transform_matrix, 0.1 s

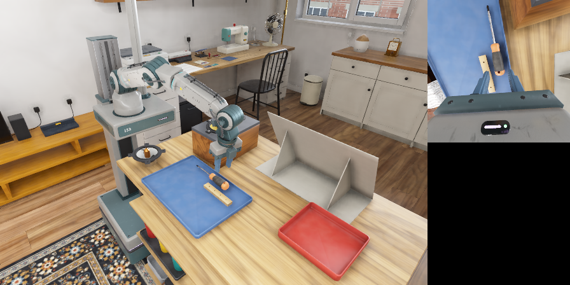R 722 87 110, -16 2 -99, 12 99 0, 41. Base. Camera 1314 -453 718, -65 54 -53, 64 77 0
matrix: -0.980 0.118 -0.158 0.722 0.116 0.993 0.023 0.087 0.160 0.004 -0.987 0.110; gripper: 0.041
base: 0.000 0.000 0.000

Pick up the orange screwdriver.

matrix: -0.981 0.058 -0.183 0.721 0.057 0.998 0.009 0.087 0.183 -0.001 -0.983 0.082
